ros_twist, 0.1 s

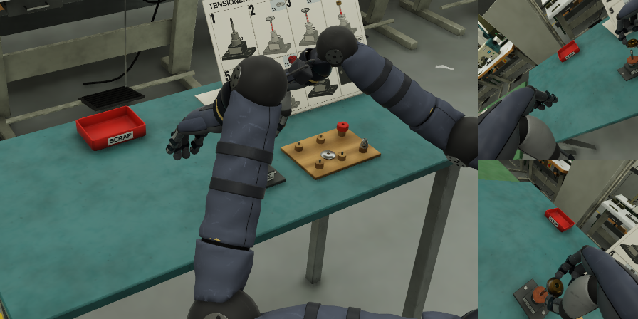R 700 -7 130, -2 17 -98, 97 24 3, 17, tips 15 25 124, 15 69 125, 6 45 64, -10 43 57, -22 42 52. L 562 241 228, 0 0 -100, -100 0 0, 96, tips 15 12 123, 21 -106 124, 4 -106 125, -13 -107 122, -28 -104 102. Base. Camera -95 804 852, 60 -56 -58, -67 -74 3

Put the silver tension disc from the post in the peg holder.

right_twist: {linear: {x: 0.016, y: -0.095, z: 0.002}, angular: {x: 0.00, y: 0.00, z: 0.00}}
right_gripper: {position: 0.001}
right_thumb: {thumb_x: 0.000, thumb_y: 0.000, thumb_z: 0.000}
right_index: {index_x: 0.000, index_y: 0.000, index_z: 0.000}
right_middle: {middle_x: 0.000, middle_y: 0.000, middle_z: 0.000}
right_ring: {ring_x: 0.000, ring_y: 0.000, ring_z: 0.000}
right_little: {little_x: 0.000, little_y: 0.000, little_z: 0.000}
left_twist: {linear: {x: 0.000, y: 0.000, z: 0.000}, angular: {x: 0.00, y: 0.00, z: 0.00}}
left_gripper: {position: 0.096}
left_thumb: {thumb_x: 0.000, thumb_y: 0.000, thumb_z: 0.000}
left_index: {index_x: 0.000, index_y: 0.000, index_z: 0.000}
left_middle: {middle_x: 0.000, middle_y: 0.000, middle_z: 0.000}
left_ring: {ring_x: 0.000, ring_y: 0.000, ring_z: 0.000}
left_little: {little_x: 0.000, little_y: 0.000, little_z: 0.000}
cmd_vel: {linear: {x: 0.000, y: 0.000}, angular: {z: 0.00}}
